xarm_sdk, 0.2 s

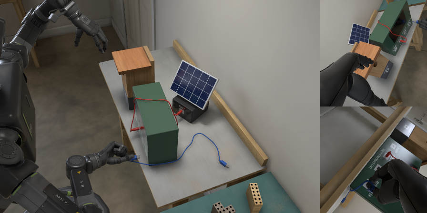R 400 -100 51, 93 -31 -19, 28 94 -18, 0, tips 5 45 121, 23 49 124, 7 46 63, -10 43 56, -22 42 51. L 329 294 330, -6 8 -99, -86 51 9, 96, tips 15 12 123, 21 -106 124, 4 -106 125, -13 -107 122, -28 -104 102. Base. Camera 308 -812 1049, 20 68 -71, 96 -28 0
right.set_servo_cartesian([400.2, -99.6, 50.9, -136.8, 75.1, -154.2])
right.set_gripper_position(0)
right.move_thumb(4.7, 45.1, 120.5)
right.move_index(23.0, 48.5, 124.3)
right.move_middle(6.6, 45.6, 63.1)
right.move_ring(-9.9, 42.6, 55.9)
right.move_little(-21.7, 41.8, 50.7)
left.set_servo_cartesian([329.4, 293.9, 329.9, 174.6, 2.2, -120.9])
left.set_gripper_position(850)
left.move_thumb(15.0, 12.0, 123.1)
left.move_index(21.1, -105.7, 124.2)
left.move_middle(4.0, -106.3, 125.3)
left.move_ring(-12.6, -106.9, 121.5)
left.move_little(-28.2, -104.4, 102.2)
base.move(0.0, 0.0, 0.0)

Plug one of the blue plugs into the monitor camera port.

right.set_servo_cartesian([399.0, -71.9, 50.1, -123.7, 75.8, -139.9])
right.set_gripper_position(3)
right.move_thumb(16.9, 54.9, 116.8)
right.move_index(19.4, 35.5, 118.0)
right.move_middle(6.6, 44.7, 63.5)
right.move_ring(-10.4, 42.2, 56.5)
right.move_little(-21.3, 41.8, 50.6)
left.set_servo_cartesian([329.3, 293.9, 329.9, 174.6, 2.2, -120.9])
base.move(-0.1, 0.2, 0.0)
